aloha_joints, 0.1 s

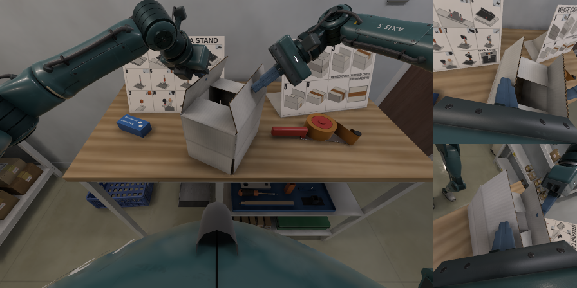R joints 100 37 -103 69 -30 73 37, 542 -107 1102, -14 76 -64, 33 64 69, 0. L joints 82 28 -69 93 60 -71 42, 596 39 1105, 59 -34 -74, -40 -91 10, 0. Torso joints 429. Base. Head 0 48. Camera 105 0 1356, 67 0 -74, 0 -100 0
[1.424, 0.485, -1.206, 1.631, 1.055, -1.243, 0.733, 0.00, 1.753, 0.645, -1.801, 1.199, -0.528, 1.268, 0.645, 0.00, 0.429, 0.000, 0.000, 0.000, 0.002, 0.839]

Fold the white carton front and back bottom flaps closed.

[1.419, 0.461, -1.213, 1.626, 1.069, -1.229, 0.729, 0.01, 1.735, 0.618, -1.797, 1.182, -0.525, 1.245, 0.637, 0.00, 0.428, 0.000, 0.000, 0.000, 0.002, 0.838]
